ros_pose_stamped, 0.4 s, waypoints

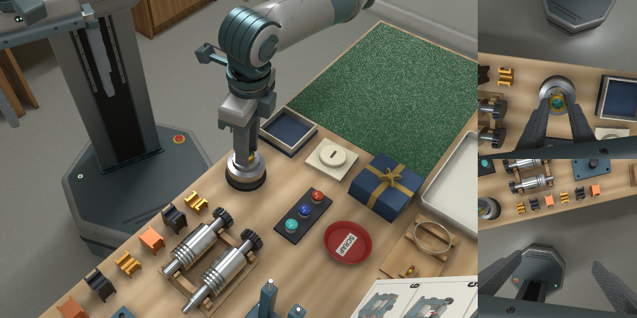R 506 -131 268, 0 0 -100, 0 -100 0, 128. L 581 141 77, 0 0 -100, -60 80 0, 31. Base. Camera 1026 -111 698, -55 29 -78, 47 88 0
right_pose: {position: {x: 0.5060, y: -0.1305, z: 0.2679}, orientation: {x: 1.000, y: 0.000, z: -0.001, w: 0.000}}
right_gripper: {position: 0.1280}
left_pose: {position: {x: 0.5806, y: 0.1412, z: 0.0771}, orientation: {x: -0.316, y: 0.949, z: 0.000, w: 0.000}}
left_gripper: {position: 0.0310}
base: {forward: 0.0000, left: 0.0000, turn_left: 0.000}

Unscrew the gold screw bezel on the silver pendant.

right_pose: {position: {x: 0.5060, y: -0.1307, z: 0.2678}, orientation: {x: 1.000, y: 0.000, z: -0.001, w: 0.000}}
left_pose: {position: {x: 0.5803, y: 0.1409, z: 0.0781}, orientation: {x: -0.619, y: 0.786, z: 0.001, w: 0.000}}
left_gripper: {position: 0.0000}
base: {forward: -0.0001, left: 0.0001, turn_left: 0.000}
